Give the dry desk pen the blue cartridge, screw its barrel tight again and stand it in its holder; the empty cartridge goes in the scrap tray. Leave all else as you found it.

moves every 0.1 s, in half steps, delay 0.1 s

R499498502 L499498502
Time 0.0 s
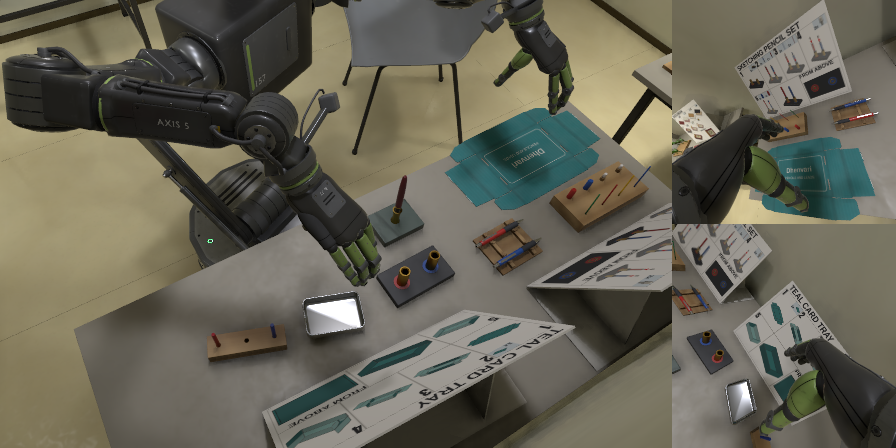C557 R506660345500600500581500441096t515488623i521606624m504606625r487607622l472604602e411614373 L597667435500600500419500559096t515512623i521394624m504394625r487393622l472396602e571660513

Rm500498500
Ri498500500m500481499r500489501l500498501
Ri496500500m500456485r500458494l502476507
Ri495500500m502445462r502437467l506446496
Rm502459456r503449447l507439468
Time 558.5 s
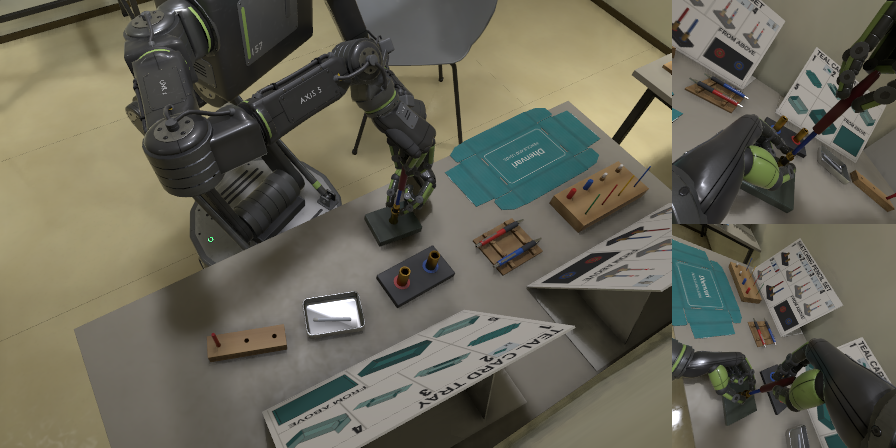C557 R537675396500600491593497464005t515534624i524553625m505555625r490543556l478542551e454629361 L538708397444531424420500559007t515469624i515438626m507456574r490459565l478461560e525716519

R501508502
R499508502
R496508501
R496508501
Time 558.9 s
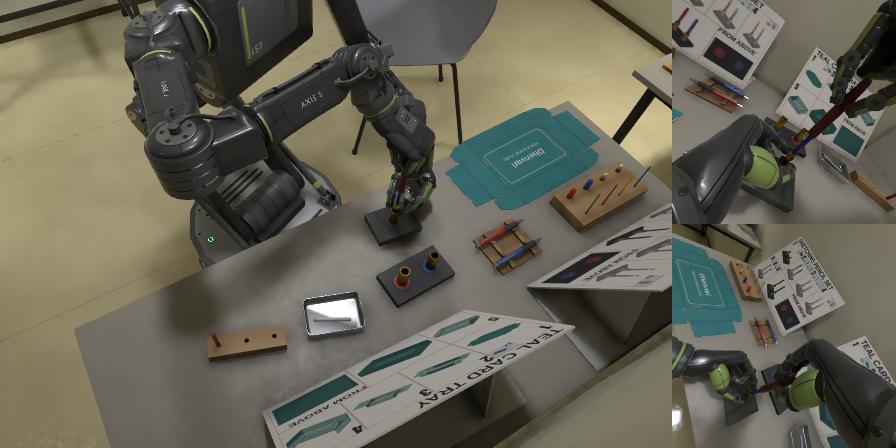C557 R537678396500600491593497464005t515534624i524553625m505555625r490543556l478542551e454631361 L538708397444531424420500559007t515469624i515438626m507456574r490459565l478461560e525716519

R498506501
R499506502
R501508502
R501508502
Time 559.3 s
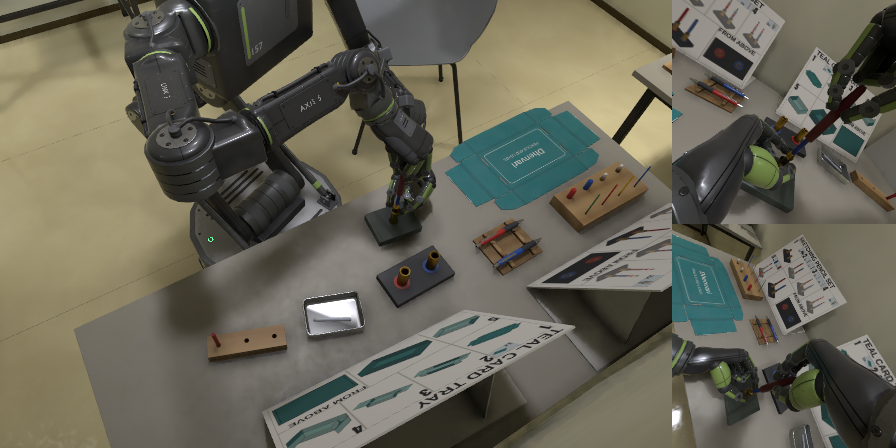C557 R537680396500600492593497464005t515534624i524553625m505555625r490543556l478542551e454632361 L538708397444531424420500559007t515469624i515438626m507456574r490459565l478461560e525716519

R501508502t498508497m500495497
R501508502
R501508502
R498508501
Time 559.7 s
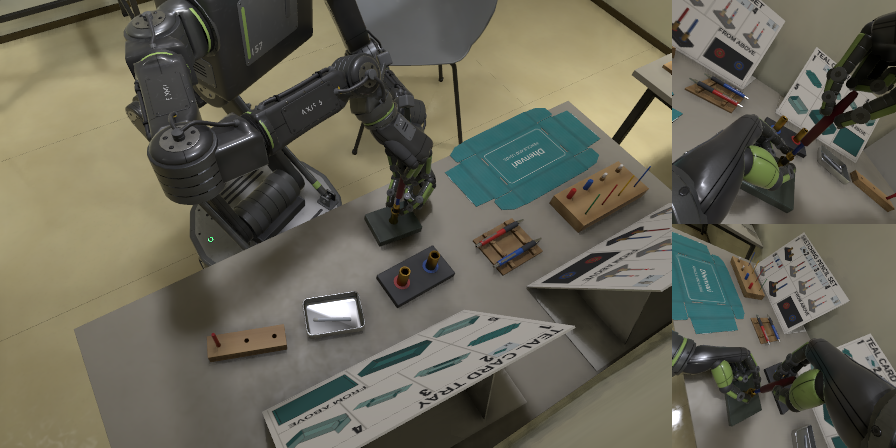C557 R537682396500600491593497464005t514534624i524553625m506556625r490543556l478542551e454633361 L538708397444531424420500559007t515469624i515438626m507456574r490459565l478461560e525716519

R498508501
R499508502
R501510502
R501510502
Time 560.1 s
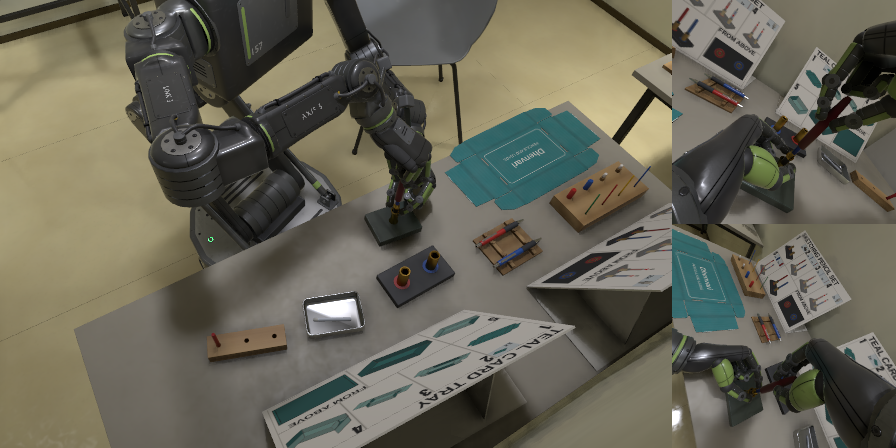C557 R537684396500600491593497464005t514535624i524553625m506556625r490543556l478542551e454634360 L538708397444531424420500559007t515469624i515438626m507456574r490459565l478461560e525716519

R499508502
R499506502
R499504502
hold
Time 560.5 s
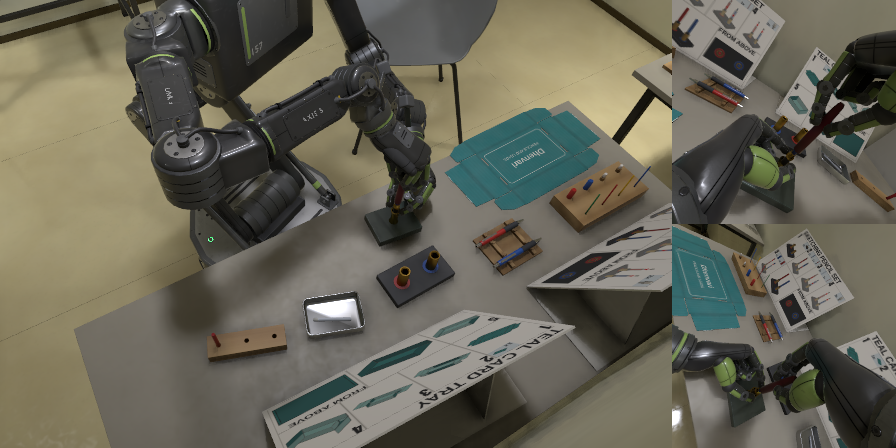C557 R537687396500600491593497464005t514535624i524553625m506556625r490543556l478542551e454636360 L538708397444531424420500559007t515469624i515438626m507456574r490459565l478461560e525716519

hold
Rt500507498i499497499
hold
R497498503
R497500503
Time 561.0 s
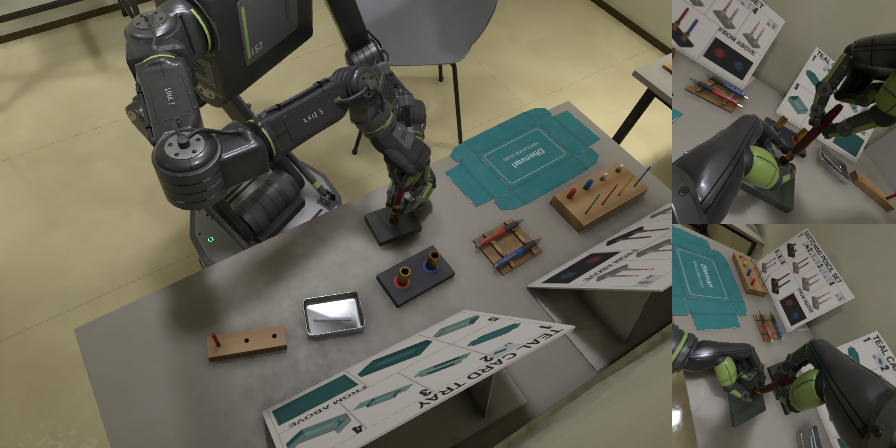C557 R537687396500600491593497464005t514534624i524552625m506556625r490543556l478542551e454636360 L538708397444531424420500559007t515469624i515438626m507456574r490459565l478461560e525716519

R496502501e500494500
R498502501 Le502498499
R501502502
R499504502
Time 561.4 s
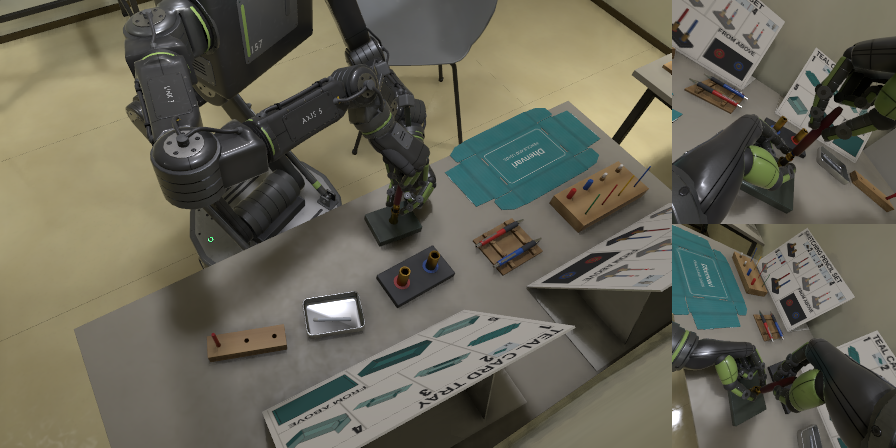C557 R537688396500600491593497464005t514534624i523552625m506556625r490543556l478542551e454635360 L538708397444531424420501559007t515469624i515438626m507456574r490459565l478461560e525716519

R499498502
R497500503
hold
R500502500
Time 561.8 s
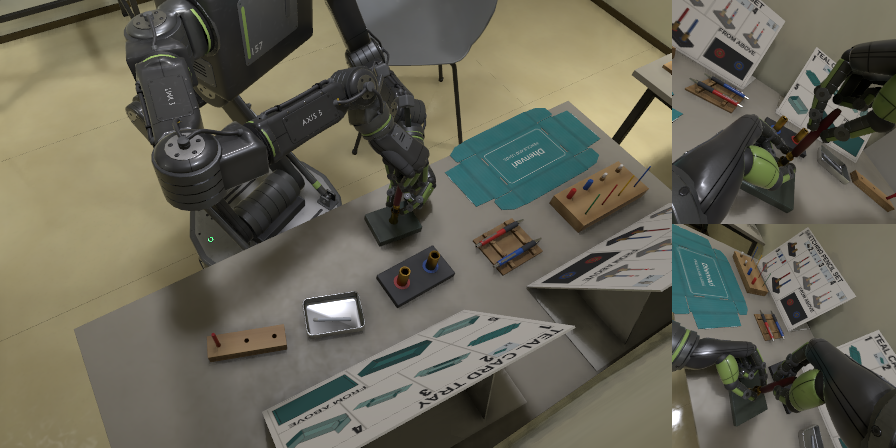C557 R537688397500600491593497464005t514534624i523552625m506556625r490543556l478542551e454636360 L538708397444531424420500559007t515469624i515438626m507456574r490459565l478461560e525716519

hold
R499498502
R499498502t501509498m500494497
hold
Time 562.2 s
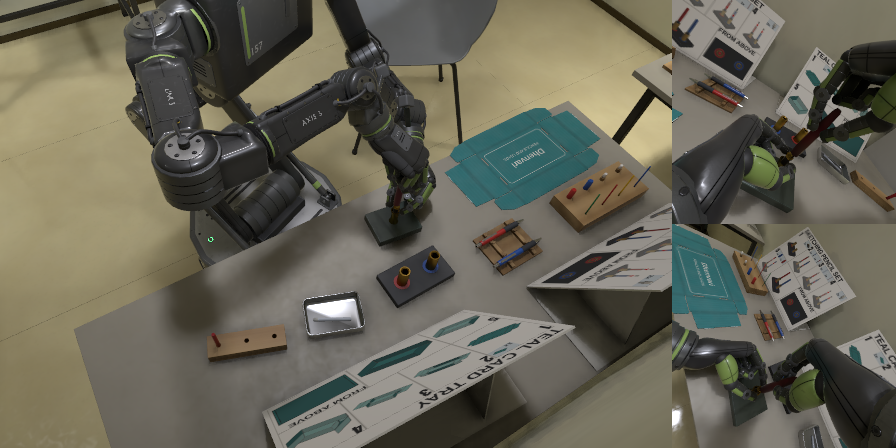C557 R537688396500600491593497464005t514534624i523552625m506555625r490543556l478542551e454636360 L538708397444531424420500559007t515469624i515438626m507456574r490459565l478461560e525716519

hold
hold
hold
R501496502t500508498
hold
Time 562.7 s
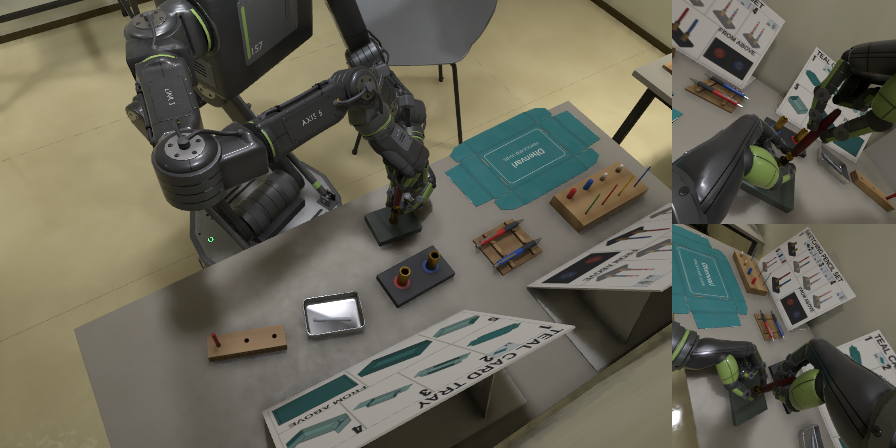C557 R537688396500600491593497464004t515534624i523552625m506555625r490543556l478542551e454636360 L538708397444531424420500559007t515469624i515438626m507456574r490459565l478461560e525716519

hold
hold
hold
R498498501
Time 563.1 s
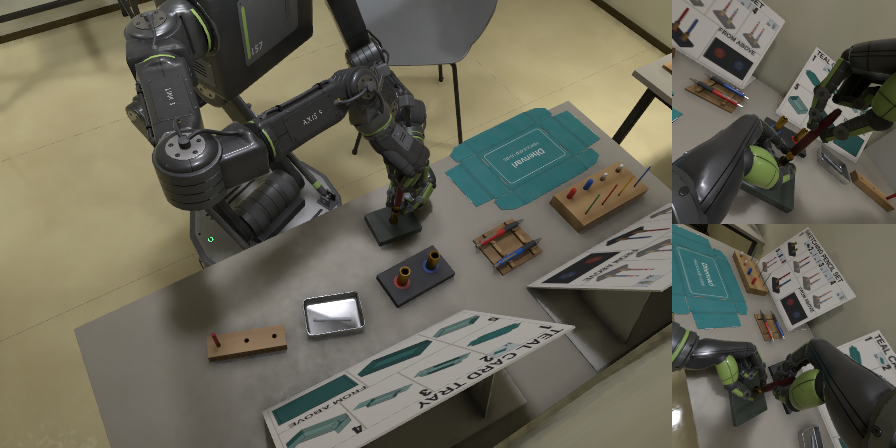C557 R537688396500600491593497464005t515534624i523552625m506555625r490543556l478542551e454636360 L538708397444531424420500559007t515469624i515438626m507456574r490459565l478461560e525716519

R498500501
hold
R499502502
hold
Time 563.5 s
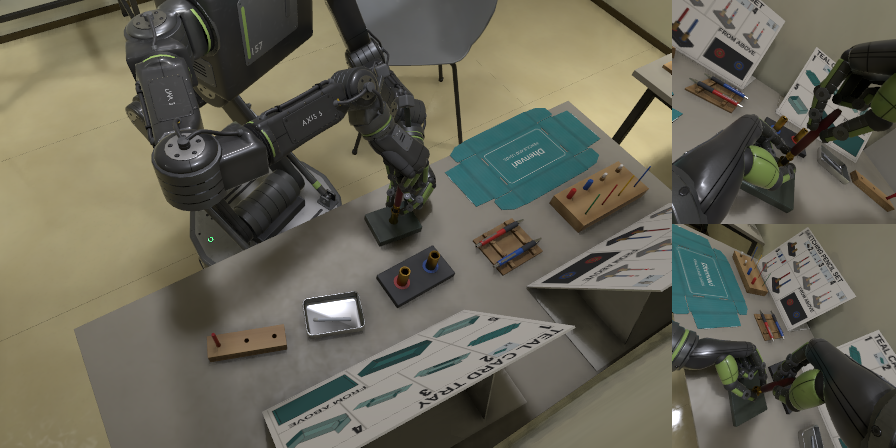C557 R537688396500600491593497464005t515534624i523552625m506555625r490543556l478542551e454636360 L538708397444531424420500559007t515469624i515438626m507456574r490459565l478461560e525716519

R499498502t500509497
Rt500510497
hold
hold
